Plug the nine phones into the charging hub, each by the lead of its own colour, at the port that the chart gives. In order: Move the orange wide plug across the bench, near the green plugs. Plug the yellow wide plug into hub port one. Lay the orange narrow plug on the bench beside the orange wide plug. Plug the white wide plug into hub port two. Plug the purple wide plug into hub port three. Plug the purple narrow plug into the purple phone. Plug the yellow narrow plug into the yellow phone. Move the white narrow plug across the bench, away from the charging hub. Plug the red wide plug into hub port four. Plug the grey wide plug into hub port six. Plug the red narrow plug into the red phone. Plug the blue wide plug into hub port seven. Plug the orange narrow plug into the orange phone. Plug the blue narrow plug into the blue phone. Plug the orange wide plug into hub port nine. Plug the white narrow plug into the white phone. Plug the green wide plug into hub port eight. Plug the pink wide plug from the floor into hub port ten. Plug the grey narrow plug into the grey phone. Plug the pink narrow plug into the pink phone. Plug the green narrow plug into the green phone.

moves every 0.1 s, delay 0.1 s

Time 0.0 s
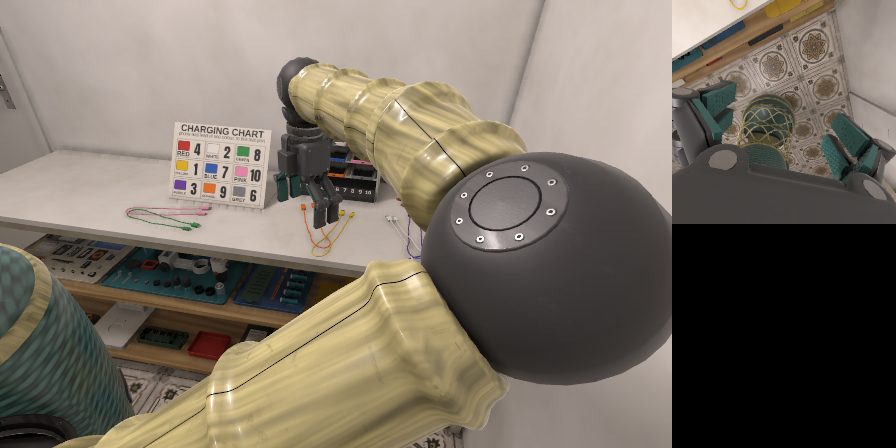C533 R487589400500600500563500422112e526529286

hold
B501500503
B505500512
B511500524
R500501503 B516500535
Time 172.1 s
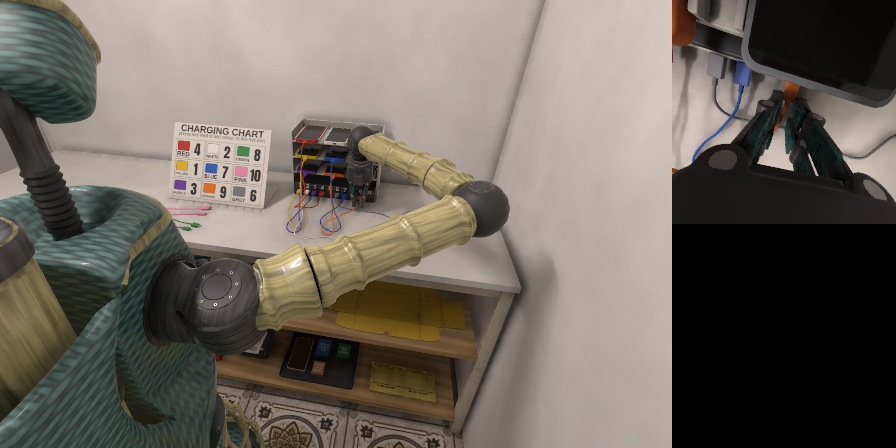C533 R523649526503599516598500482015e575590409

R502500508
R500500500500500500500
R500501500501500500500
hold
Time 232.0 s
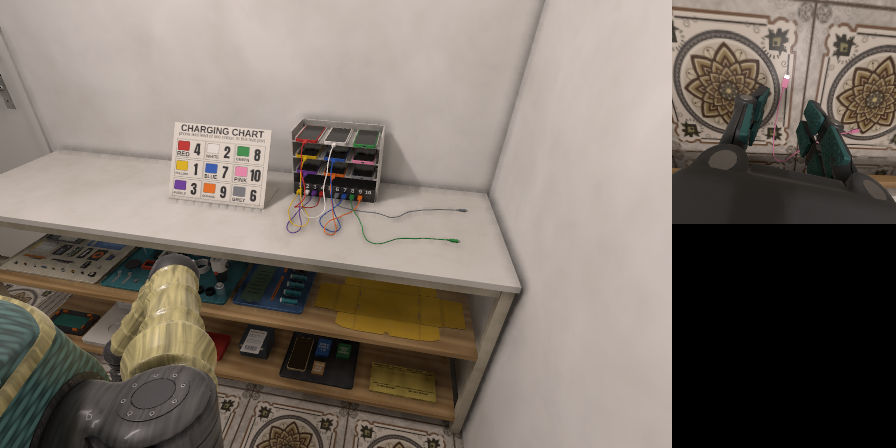C533 R329804431496600491408500539048e403652419

R500524500e500524499
R500526500e500526498
R500523500e500523499
R500520500e500520500
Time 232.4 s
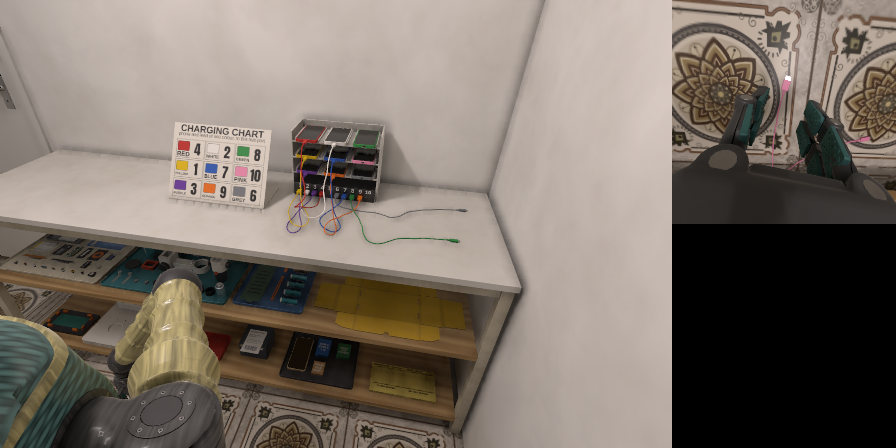C533 R329815431496600491408500539048e403663418

R500519500e500519500
R500520500e500519500
R500520500e500520500
R500519500e500519501
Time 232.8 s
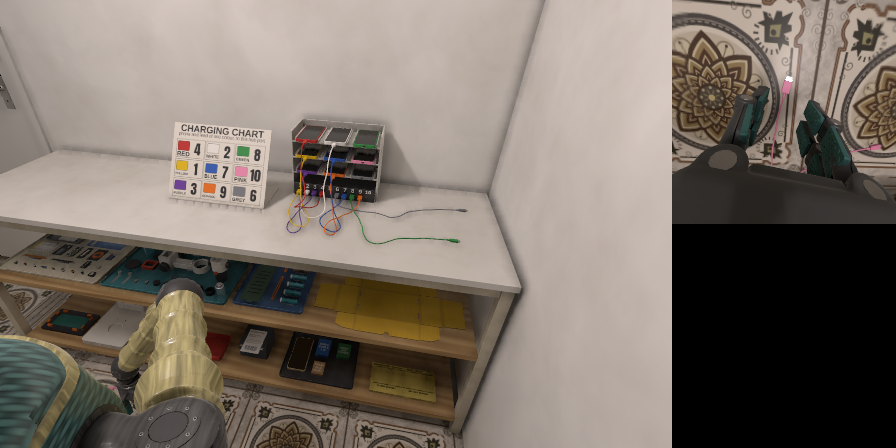C533 R329824431496600491408500539048e403671418

R500520500e500520501
R500521500e500521501
R500517500e500517502
R500510500e500510502
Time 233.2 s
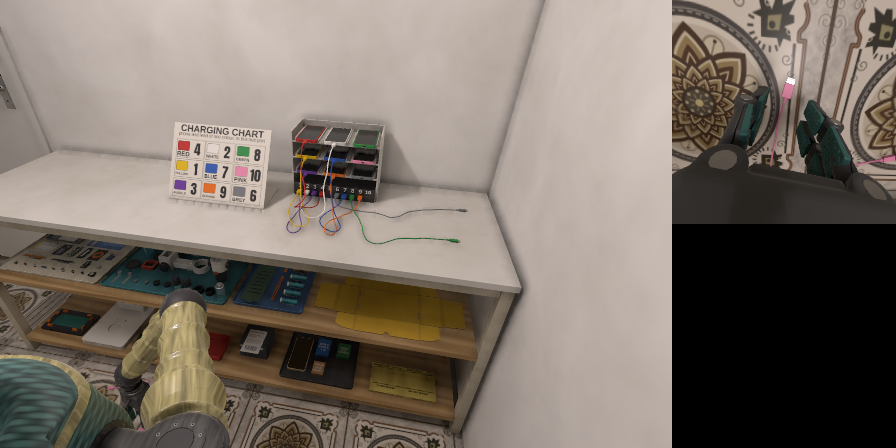C533 R329832431496600491408500539048e403680419

R500504500
hold
hold
hold
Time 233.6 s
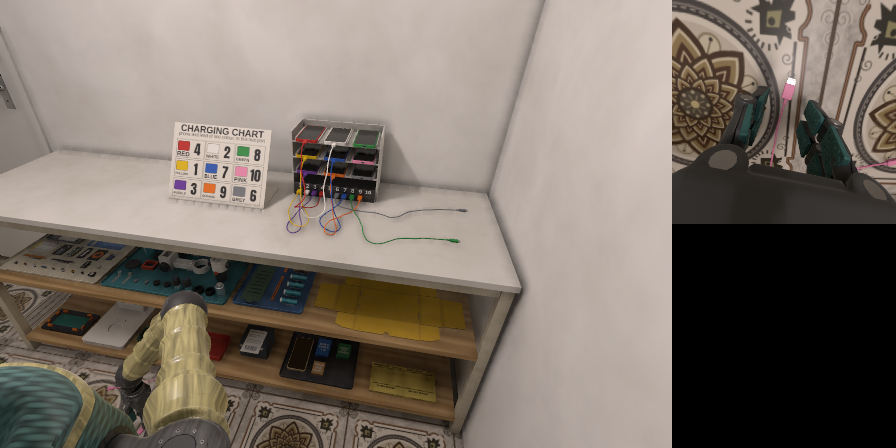C533 R329833431496600491408500539048e403681419

hold
R500505502500500500480
R500510504
R500515504500499500500
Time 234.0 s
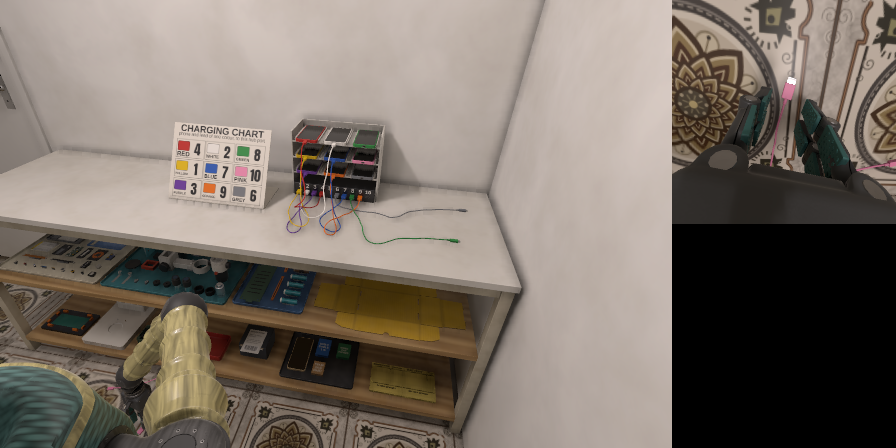C533 R329836432496600491408500539028e403684418

R499517502
R499515500
R500511500
R501507501
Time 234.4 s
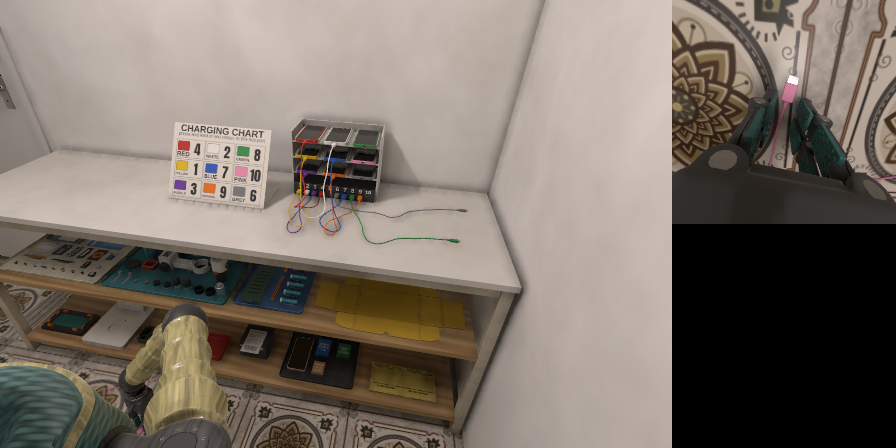C533 R329842433496599491407500538028e403691415

R500506500
hold
R500502500500500500490
R500502500500500500490
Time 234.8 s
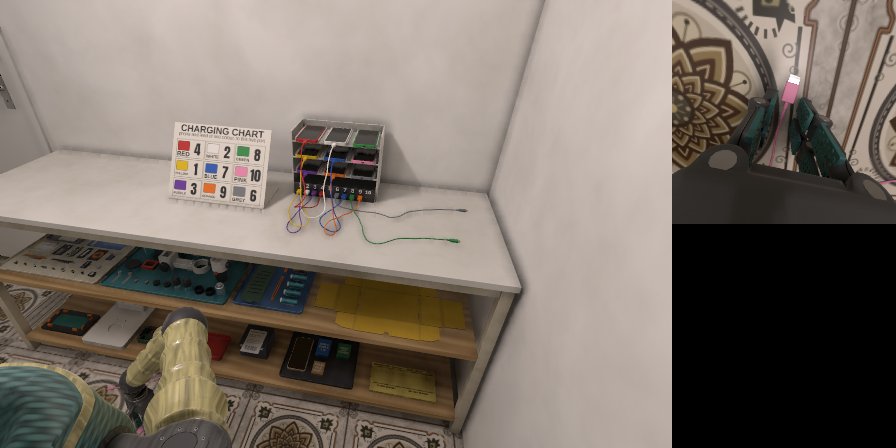C533 R329843433497600491407500538022e403692415

R500502500500500500488
hold
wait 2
R500500499
R500495499e501495500
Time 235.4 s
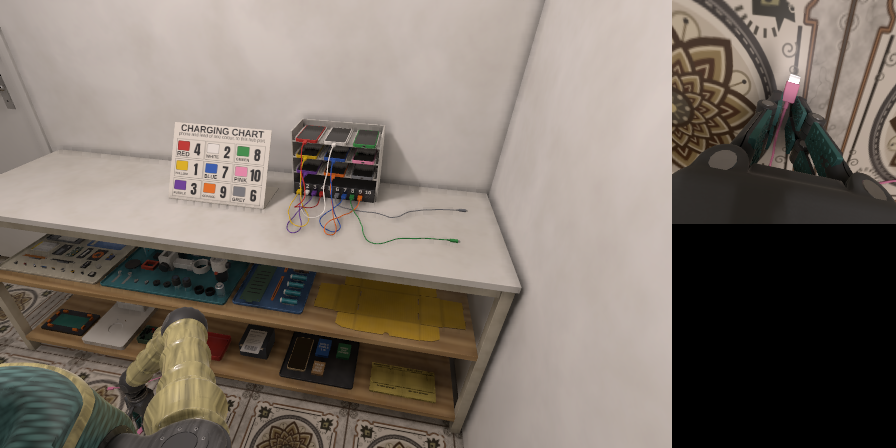C533 R329843433497600491407500538015e402692415

R500487500e501487500
R500479501e500479501
R500474500e501474503
R500477500e501477502
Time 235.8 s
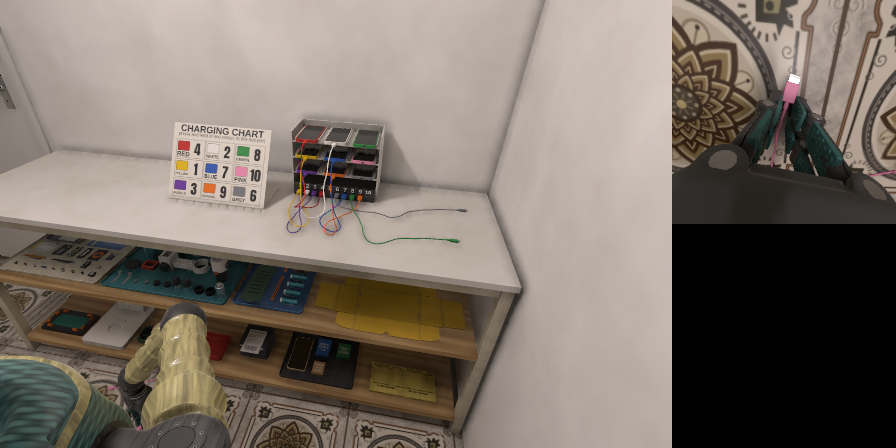C533 R329836433496600491407500538015e403683415

R500481500e500481500
R500482500e500482499
R500480500e500481499
R500479500e500479500
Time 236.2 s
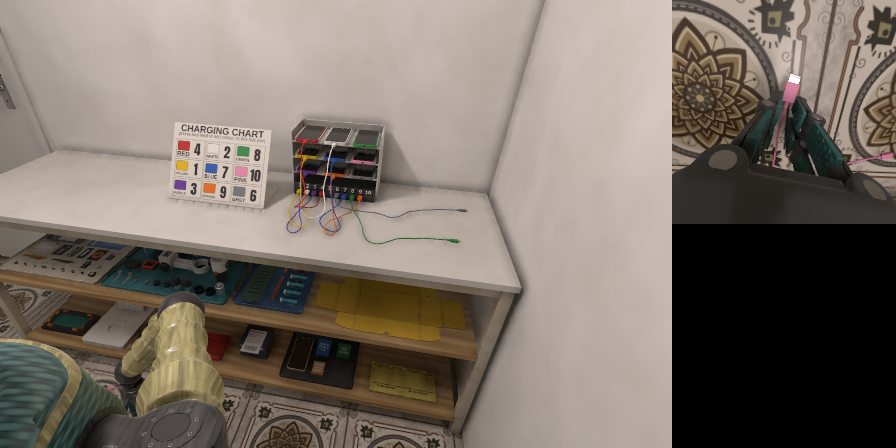C533 R329827433497600491407500538015e403675415

R500480500e500480500
R500479500e500480500
R500479500e500479500
R500481500e500480500
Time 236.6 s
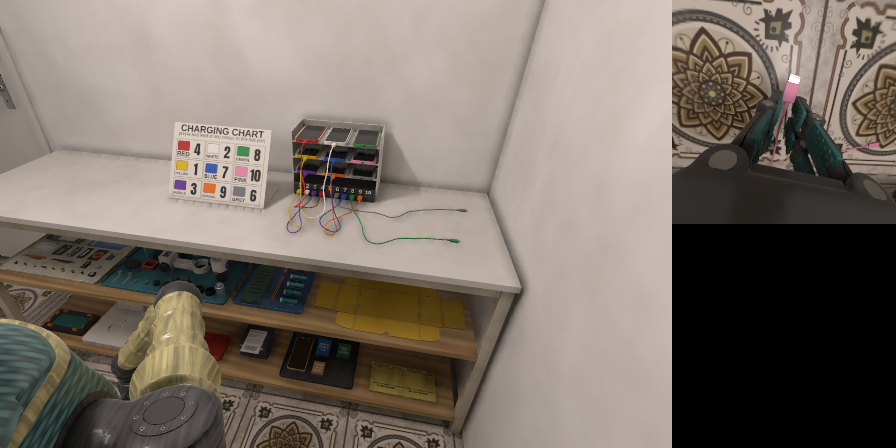C533 R329818433497600491407500538015e403666415

R500482500e500482500
R500485500e500486498
R500492500e500492496
Re500498497
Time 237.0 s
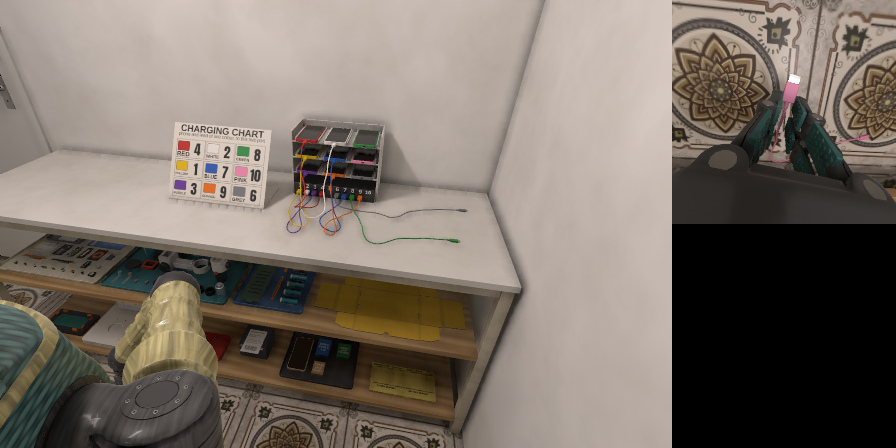C533 R329811433497600491407500538015e403660415

hold
hold
hold
hold
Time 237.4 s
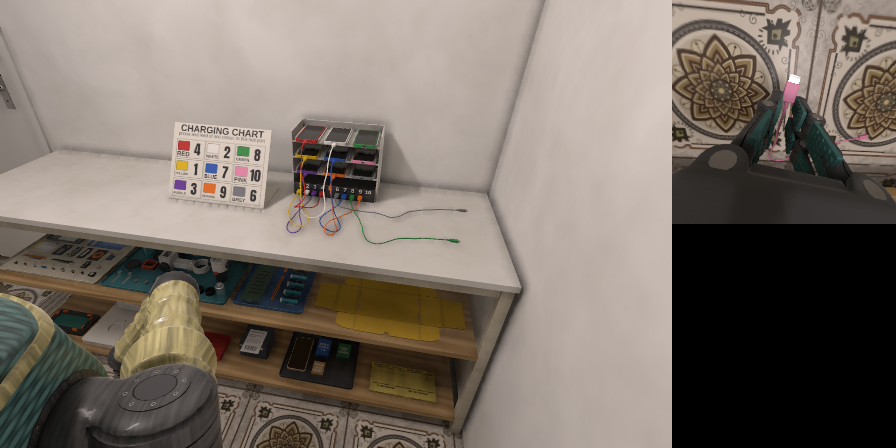C533 R329811433496600491407500538015e402660414

R500498500500500500490
R500490500
R500481499
R500471498
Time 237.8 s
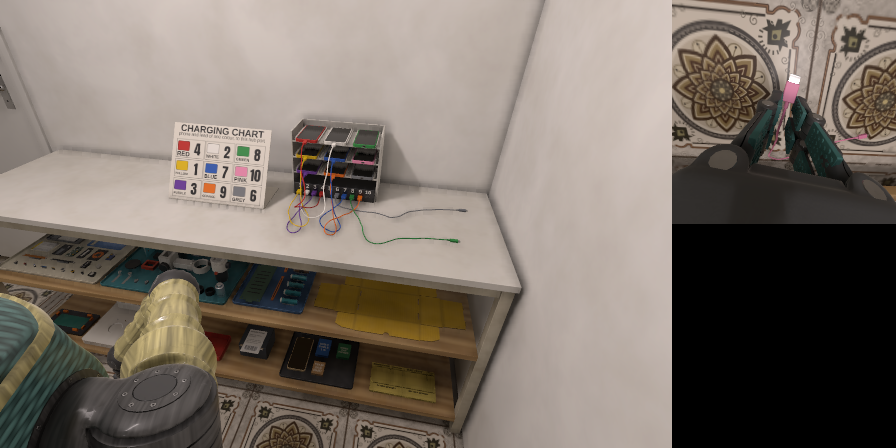C533 R329808433496600491407500538015e403655416

R500463498
R501454498500499500500e502452516
R501447497e502445515
R501441497499498499500e503444513
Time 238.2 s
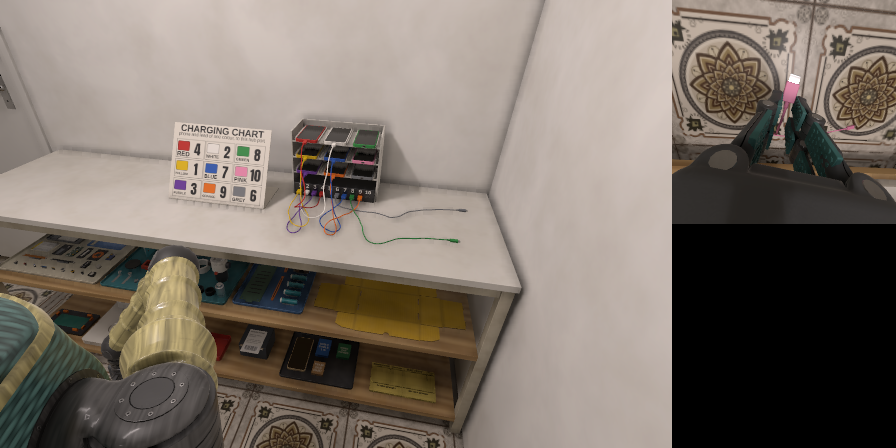C533 R329791432496600492407499537015e403635423

R501438497499497499500
R502438497500495499500
R504438497500493499500
R505438497500492499500
